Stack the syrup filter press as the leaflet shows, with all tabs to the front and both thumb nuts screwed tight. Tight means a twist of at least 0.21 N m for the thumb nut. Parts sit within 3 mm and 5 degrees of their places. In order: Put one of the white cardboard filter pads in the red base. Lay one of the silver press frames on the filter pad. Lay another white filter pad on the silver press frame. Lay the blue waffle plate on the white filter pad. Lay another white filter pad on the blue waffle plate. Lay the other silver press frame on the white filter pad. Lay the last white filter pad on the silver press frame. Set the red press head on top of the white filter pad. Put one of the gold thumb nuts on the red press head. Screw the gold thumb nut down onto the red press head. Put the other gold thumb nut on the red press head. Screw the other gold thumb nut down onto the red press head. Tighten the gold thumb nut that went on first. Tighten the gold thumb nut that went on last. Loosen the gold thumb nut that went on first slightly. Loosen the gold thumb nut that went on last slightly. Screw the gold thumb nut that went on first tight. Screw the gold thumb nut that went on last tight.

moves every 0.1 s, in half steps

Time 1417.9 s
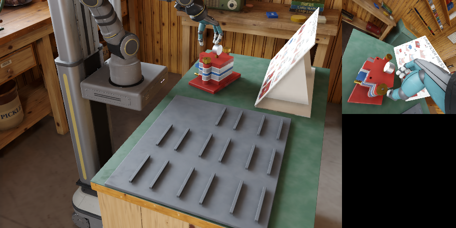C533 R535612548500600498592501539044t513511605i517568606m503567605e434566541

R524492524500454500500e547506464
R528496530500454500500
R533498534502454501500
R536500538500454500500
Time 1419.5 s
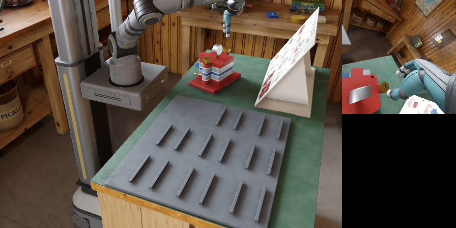C533 R554612571501600499505501600044t513511605i517568606m503567605e481578530

R505524504500454500500
R502532501500454500500
R501536498500454500500
R501538498500458500500
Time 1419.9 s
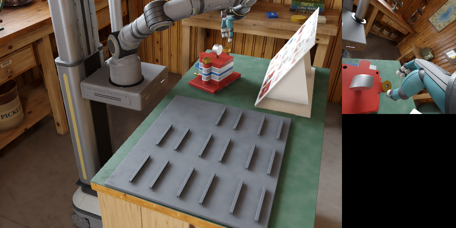C533 R555618572501600499474501597044t513511605i517568606m503567605e489584531

R501536498500464500500
R500530500500472500500
R498522499500480500500
R498512499
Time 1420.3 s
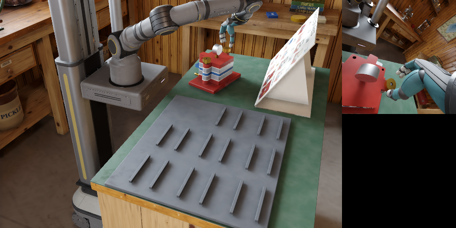C533 R555623572501600500459501591044t513511605i517568606m503567605e494588532

hold
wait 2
R500502500500502500500
R503508499500504500500
R504514500500506500500
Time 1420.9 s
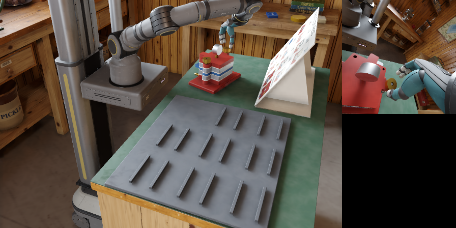C533 R555624572501600499459501591044t513511605i517568606m503567605e494589532

R505520498500508500500
R504522500
R503522499
R500516500
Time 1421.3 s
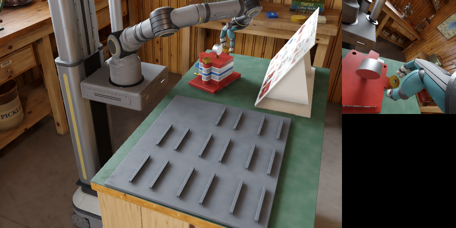C533 R556627572501600499462501592044t513511605i517568606m503567605e494589531

R499512502
hold
hold
hold
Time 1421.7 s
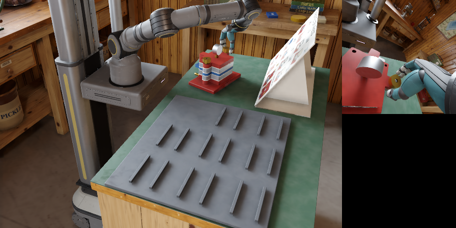C533 R556629572501600499462501592044t513511605i517568606m503567605e494590530

hold
R499500497t500506500i500494500m500494500
R497500497500504500500t500511500i500488500m500488500
R496500498500522500500t500512500i500487500m500488500
R496498500500540500500t500511500i500493500m500494500
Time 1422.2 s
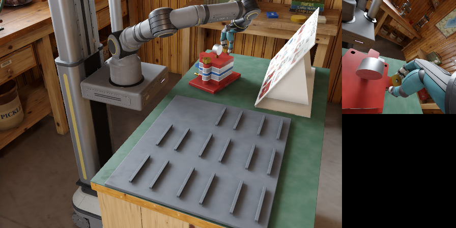C533 R555629572501600499468501595026t512519605i517559606m503557606e493589530

R496498498501536498500t500499500i500498499m500495500
Rt502510497i500491497m500497498
R500500500t504519494i500484495m500493497
R501500498500502500500t504527490i499480493m501491496
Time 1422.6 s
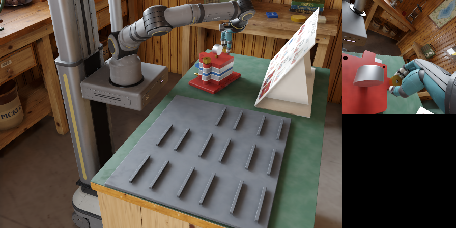C533 R555629572502600499480501598023t513520604i518556605m503556605e489587527

Rt503523493i499483495m501492497
Rt502517495i499487496m501494498
R500498500500504500500
R501498498500522500500e481482498
R501498498500538500500
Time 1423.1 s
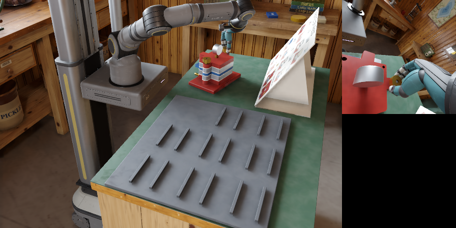C533 R555629572501600499484501599023t513520604i518556605m504556605e488586527

R499498497500536500500t502518495
Rt502520493i498485495m500493497
Rt503523493i498483495m500492497
R501498498t504525491i499482493m500491496
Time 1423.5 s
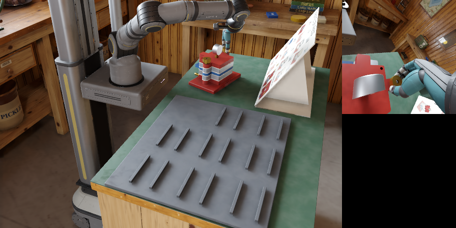C533 R555629572501600499499501600023t512521604i518556605m504557605e484583526

hold
R501498498500504500500
R501498498500522500500t502518495i498487496m500493498
R500496500500538500500t502517495
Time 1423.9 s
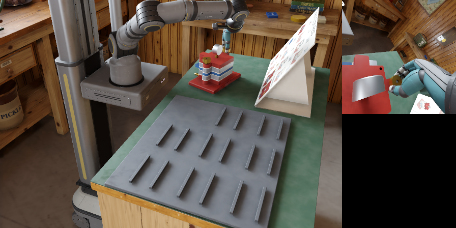C533 R555629572501600499503501600023t513521604i519556605m503556605e483583526

R498496499500536500500t502520494i498486496
Rt503523493i499483495m501492497
Rt503520494i499485495
R501498498t503517495i499487496m501493497
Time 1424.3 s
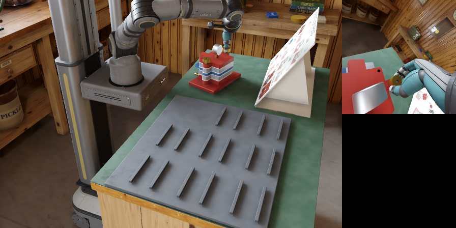C533 R555629573501600499518501598023t513520604i519556606m504556605e479580526

hold
R501498498500504500500t503520494i498485495
R499498497500518500500t503523492i498484494m500492497
R499498497500532500500t504526491i498482494m500491497
R499498497500530500500
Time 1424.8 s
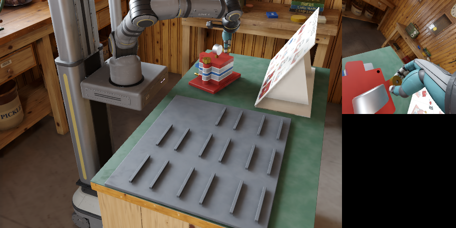C533 R555629573500600499526501596023t513521604i518556606m504556605e476578527

Rt504525491
Ri499482493m500491496
hold
hold
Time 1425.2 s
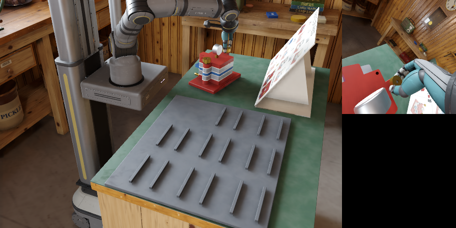C533 R555629573500600499534501594022t513521604i517556606m503556605e475577527

R499496497500518500500
R499496497500532500500
R499496497500532500500
hold
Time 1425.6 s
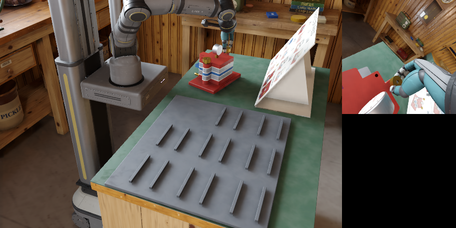C533 R555629573500600499543501590022t511521604i518556605m503557605e471574529

hold
hold
R502496496501520498500
R503498497501534498500
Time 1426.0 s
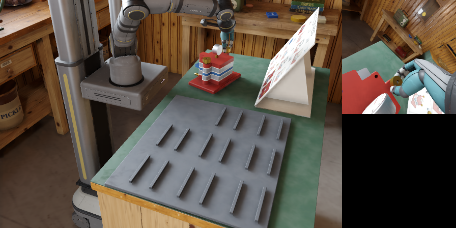C533 R555629573500600499549501587023t510521604i518556605m503557605e470573529

R503498497499534497500
Rt509525491i499483494m501489496
R504496495500508500500
Rt512525491
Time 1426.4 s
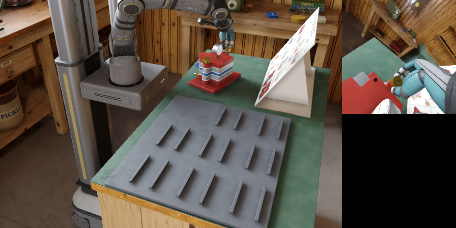C533 R555629573500600498560501580022t508521604i519554605m504558605e467570532

hold
R502498495500506500500
R502498495500520500500t513525491
R504498495500534500500
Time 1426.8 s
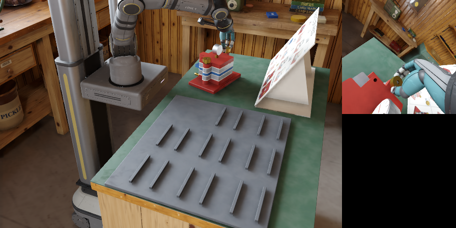C533 R555629573500600499561501579022t508521604i519555605m505558605e467570533

R504498495500532500500
hold
Rt514526490m499487495
hold
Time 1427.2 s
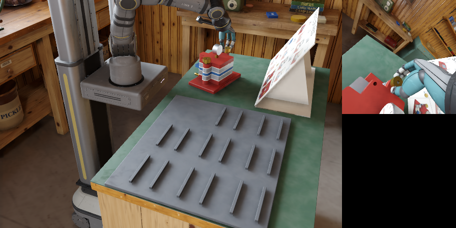C533 R555629573500600499571501570022t509521604i520554605m504558605e464567536

hold
Rt508514497i498492498m500493498
Rt499500500i499500500m501500500
Rt500499500i500501500m501501500
Rt501498500i500501500m500501500
Rt501498500i500502500m500502500
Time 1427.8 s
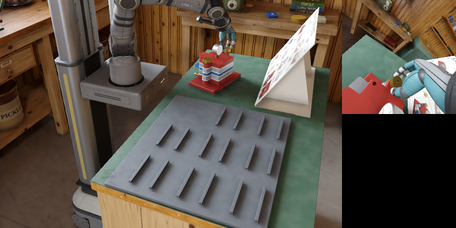C533 R556629573500600499572501569027t508519604i520557606m505560606e464567536

Rt500498500i500501500m500503500
Rt502493500i499509499m500508500
Rt503492500i499512499m499507500
Rt503494500i498510499m499504499
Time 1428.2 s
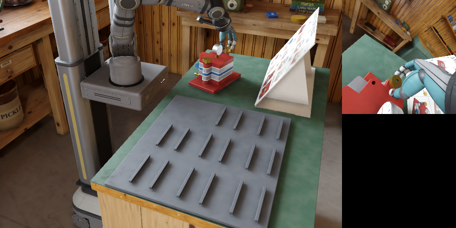C533 R556629573500600499573501569039t510514604i520564605m505566606e464567536

Rt502497500i498504500
hold
Rt501500500
Ri500499500
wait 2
Rt501506500i500495500m500495500
Rt501511500i500489500m500489500
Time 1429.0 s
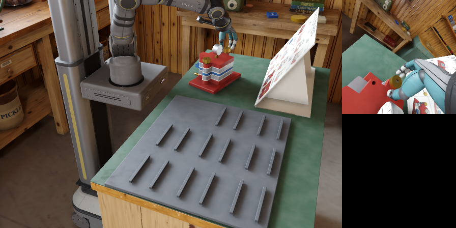C533 R556629573500600499573501569044t512511604i518568605m504567605e464567536

Rt500512500i500488500m500489500
Rt500503500i500497500m500498500
Rt500504499i500498499m500500499
Rt501511497i500494498m500498499
Rt502518495i499489497m500495498
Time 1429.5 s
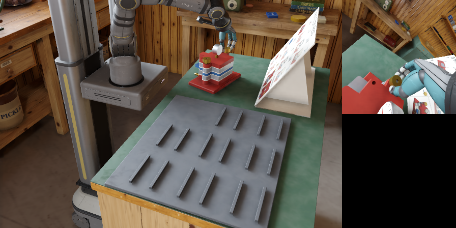C533 R556629573500600499573501569025t513520604i518558605m504559604e464567536

hold
R500498500500496500500t502517496i499489498m500495499
R500498500500488500500i500489497m500495499
R501498498500476500500
R501498498500464500500
